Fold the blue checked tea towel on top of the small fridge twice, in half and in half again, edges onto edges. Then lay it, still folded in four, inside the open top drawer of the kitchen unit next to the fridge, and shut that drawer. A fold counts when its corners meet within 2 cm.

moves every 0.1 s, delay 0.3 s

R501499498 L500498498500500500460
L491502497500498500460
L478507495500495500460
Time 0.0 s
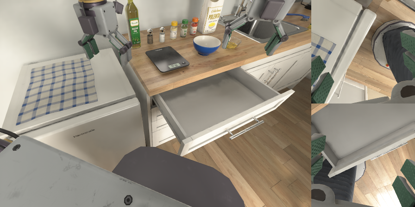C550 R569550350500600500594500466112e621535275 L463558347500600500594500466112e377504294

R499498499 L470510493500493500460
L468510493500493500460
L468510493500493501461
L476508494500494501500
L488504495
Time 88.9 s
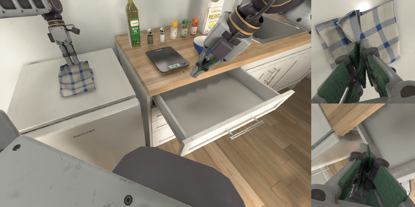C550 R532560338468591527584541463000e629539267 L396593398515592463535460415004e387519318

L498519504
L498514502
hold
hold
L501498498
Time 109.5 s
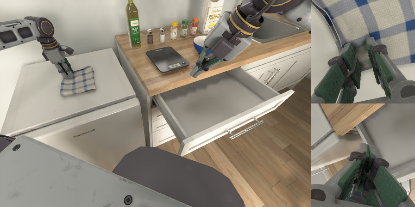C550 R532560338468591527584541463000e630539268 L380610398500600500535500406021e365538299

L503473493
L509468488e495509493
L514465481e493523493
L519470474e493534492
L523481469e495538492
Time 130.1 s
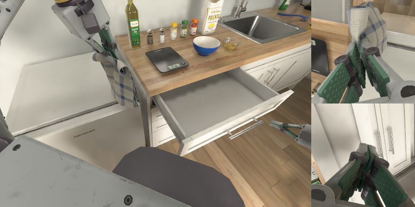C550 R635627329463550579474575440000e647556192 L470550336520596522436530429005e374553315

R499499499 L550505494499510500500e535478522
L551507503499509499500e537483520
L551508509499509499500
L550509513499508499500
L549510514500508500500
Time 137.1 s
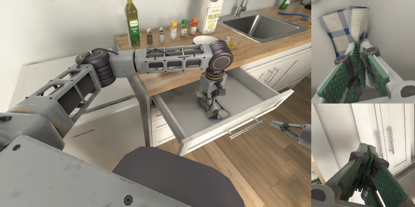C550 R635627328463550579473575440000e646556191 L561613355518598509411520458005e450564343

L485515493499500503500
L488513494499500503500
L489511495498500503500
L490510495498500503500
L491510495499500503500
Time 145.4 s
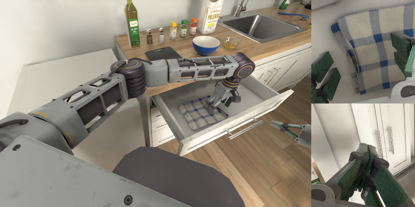C550 R634627328463550579473575440000e646556192 L576627356499600499409499458092e478568335

L500499499501500500460
L501500499501500500460
L501500499500500500460
L500500499500500500460
L500500499500500500460
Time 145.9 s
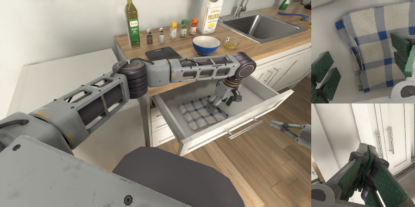C550 R634627328463550579473575440000e646556191 L578628356500600500409500458092e479567334

L501500499500500500471
hold
hold
L498498500
hold
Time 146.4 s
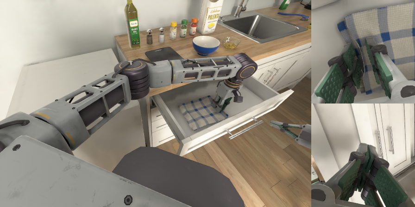C550 R634627328463550579473575440000e646556192 L579628356500600500409500458014e480568333

hold
hold
L500500500
L501503500
L500504500
L500504500
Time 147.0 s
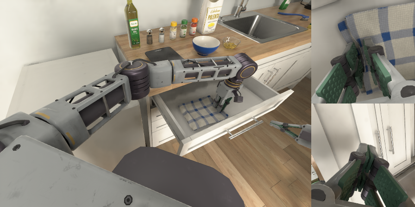C550 R634627328463550579473575440000e646556192 L579628356500600500409500458014e480568333

L500504499
L500503499
L499501499
Le502496499
hold
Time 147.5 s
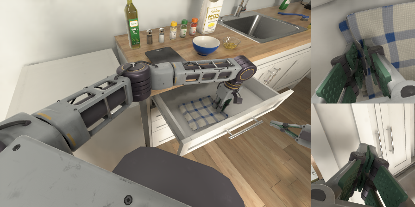C550 R634627328463550579473575440000e646556192 L580631357500600500409500458014e482569332

hold
hold
hold
L499498500500500499493
L500498500500500499493
L500498500500500500495
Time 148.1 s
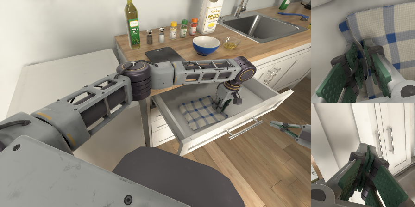C550 R634627328463550579473575440000e646556192 L580632357500600500409500458014e482568333

hold
hold
hold
L499497500500499500500
L500496500500498500500
L501497501500498500500
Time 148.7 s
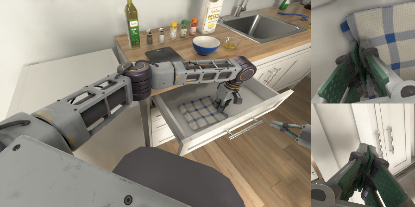C550 R634627328463550579473575440000e646556192 L580632357500600500409500458002e482568332

L500498502501498500500
L500498502501497500500
L500498502
L500498501500499499500
hold
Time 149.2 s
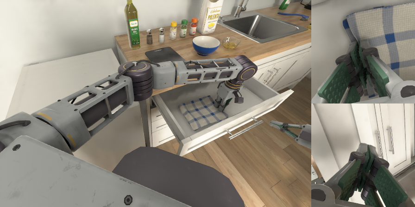C550 R634627328463550579473575440000e646556192 L581631358500600501411500455002e483567332

hold
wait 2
L499496499500500500528
L500493499
L502486499
L503481499
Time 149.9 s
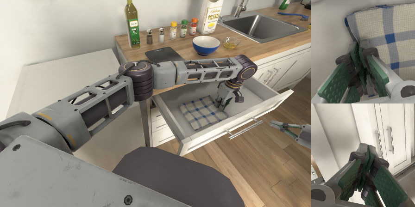C550 R634627328463550579473575440000e646556192 L581631358500600501412501453002e483567332

L503479499
L501482499
L500488499
hold
hold
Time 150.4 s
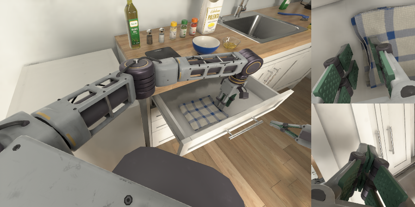C550 R634627328463550579473575440000e646556192 L583624358500600501412501453030e485564331

hold
L497484499500499500520
L495467499500498500500
L493454499500498500500
R498498501 L490450497499498500500e496478504
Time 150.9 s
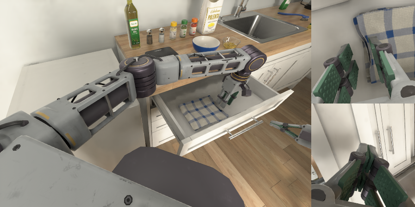C550 R634627328463550579473575440000e646556192 L583622358500600501412501453030e485563331

R496497511 L482450495e487479508
R493496522 L472453494500499501500e478483512
R491496526499500500500e503510514 L465461491e472488513
R492497524 L460466490e469491513
R494496519 L458468488e464486512
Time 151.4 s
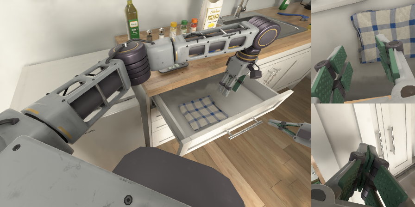C550 R633628332463550579473575440000e646557193 L577597357501600500413501450050e480554335

R494497514 L458472487e463479510
R493498512 L459474487e463473506
R492497514 L462475488e467478504
R490497517 L470482490e475484501
R489496520 L479486494e482482499
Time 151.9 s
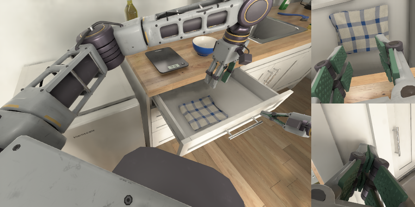C550 R630627342463551578474575439000e647562203 L556580351500600501414501450050e460546342

R486497528 L487494496e491490499
R483496534
R481496538
R480497538
R481498536
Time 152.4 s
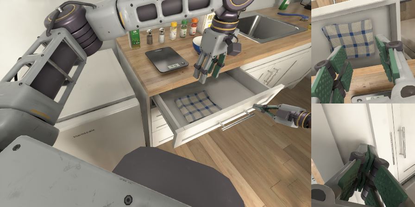C550 R626626352463551578474575439000e648564212 L544572347500600501414500450050e446535344

R481498534 L498498499
R481498534
R480499535
R480499535
R481500534
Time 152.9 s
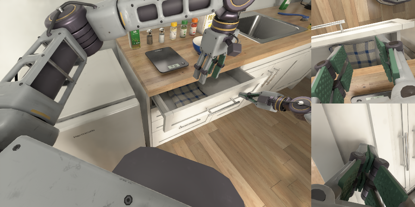C550 R616627374463551578473575439000e645567231 L544572347499600500414500450050e446535343

R484500529
R487499523
R490498518
R492498514
R492498514
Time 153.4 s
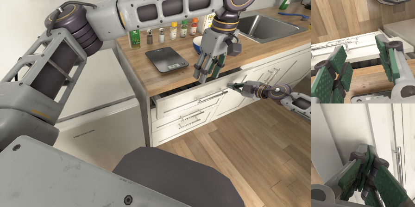C550 R607627392463550578473575439000e639570249 L544572347499600500414500450050e446535343

R492498514e490500516
R494498509
hold
hold
hold
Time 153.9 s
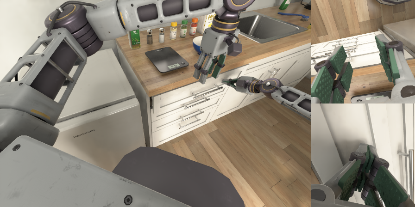C550 R603627400463550578473575439000e634570257 L544572347499600500414500450050e446535343

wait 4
R498498499
R497497501
R497497504
R497497505
R496497506
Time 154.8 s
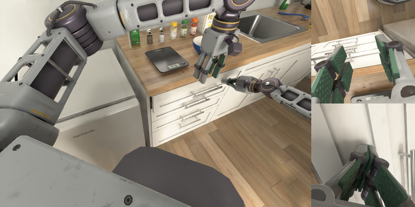C550 R603627400463550578473575439000e634570258 L544572347499600500414500450050e446535343

R496497506 L499499499
R496497507 L499499499
R496497507
R497497506
R497497505
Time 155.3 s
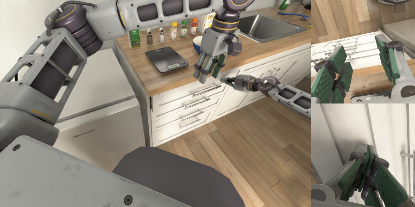C550 R602627402463551578474575439000e633570260 L544572347499600500414500450050e446535343

R496497505
R496497506
R496497506
R496497506
R496497504
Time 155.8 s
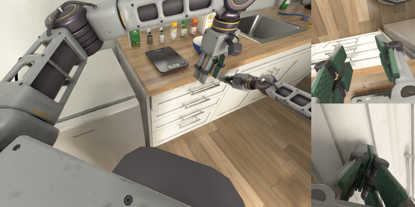C550 R601627405463551578474575439000e631570263 L545572347499600500414500450050e446535343

R497497504
R497498504
R496498504
R496498504
R496498506
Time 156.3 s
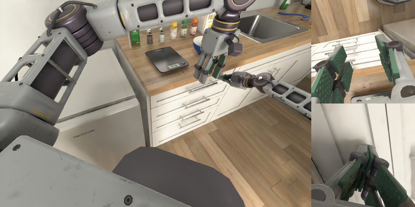C550 R599626408463550578473575439000e628571266 L545572347499600500414500450050e446535343

R499498499500500500500
R499498499
R499499500500501500500 L499499500
L499498498
R498498500
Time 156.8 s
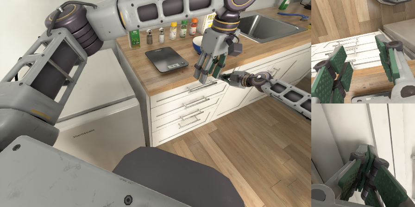C550 R599627410463550578474575439000e627572267 L545572347499600500414500450050e446535343

hold
R498498500500500500540
R503496491
R509494477
R516492464
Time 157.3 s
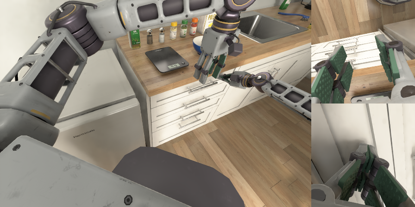C550 R599627409463550578473575439000e628572267 L545572346499600500414500450050e446535343

R520491456
R519490456500500500500
R517491459
R513492467
R509494474
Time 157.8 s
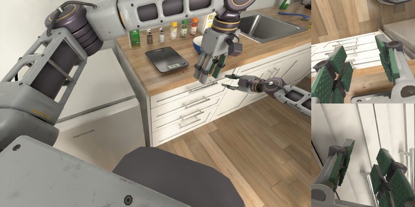C550 R605624396463550578473575439040e637568253 L545572346499600500414500450050e446535343

R504497484
hold
hold
hold
hold
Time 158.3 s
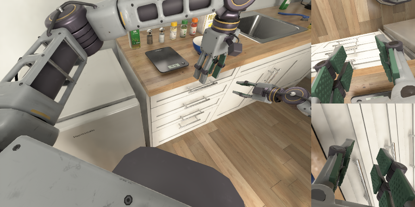C550 R612621380463550578473575439040e644565238 L545572347499600500414500450050e446535343

hold
hold
R498497500
hold
hold
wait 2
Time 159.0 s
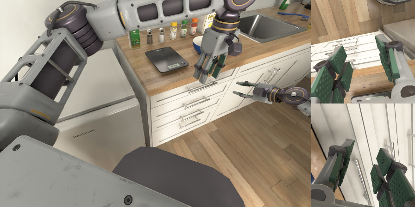C550 R612621380463550578473575439040e644565238 L545572347499600500414500450050e446535343

hold
hold
hold
hold
hold
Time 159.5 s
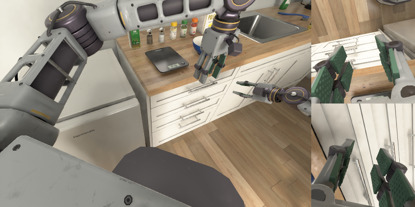C550 R612621380463550578473575439040e644565238 L544572347499600500414500450050e446535343

hold
hold
hold
hold
hold
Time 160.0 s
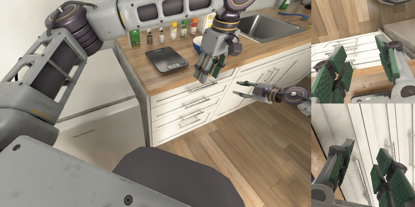C550 R612621380463550578473575439040e644565238 L544572347499600500414500450050e446535343

done
